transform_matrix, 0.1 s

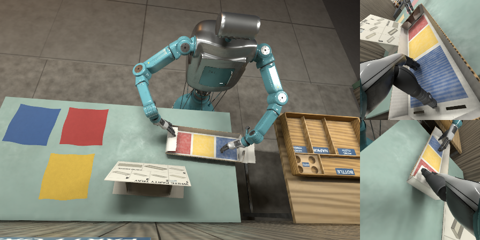R 469 -362 874, 1 -25 -97, 30 92 -23, 31, tips 56 104 74, 26 143 97, 7 157 98. L 569 123 820, 6 7 -100, -23 97 5, 96, tips 15 12 123, 21 -105 124, 5 -104 125. Base. Camera 960 -375 2076, -42 11 -90, 0 99 13
right matrix: -0.953 0.304 0.010 0.469 0.292 0.924 -0.247 -0.362 -0.084 -0.232 -0.969 0.874; gripper: 0.031; thumb: 0.056 0.104 0.074; index: 0.026 0.143 0.097; middle: 0.007 0.157 0.098
left matrix: -0.971 -0.232 0.059 0.569 -0.228 0.971 0.068 0.123 -0.074 0.053 -0.996 0.820; gripper: 0.096; thumb: 0.015 0.012 0.123; index: 0.021 -0.105 0.124; middle: 0.005 -0.104 0.125
base: 0.000 0.000 0.000

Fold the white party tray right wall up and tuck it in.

right matrix: -0.961 0.275 -0.026 0.471 0.267 0.899 -0.347 -0.365 -0.072 -0.340 -0.938 0.866; gripper: 0.028; index: 0.027 0.143 0.097; middle: 0.005 0.149 0.107
left matrix: -0.975 -0.220 0.027 0.564 -0.215 0.969 0.122 0.130 -0.053 0.113 -0.992 0.804; gripper: 0.087; thumb: 0.016 0.012 0.123; index: 0.022 -0.105 0.124; middle: 0.008 -0.087 0.127
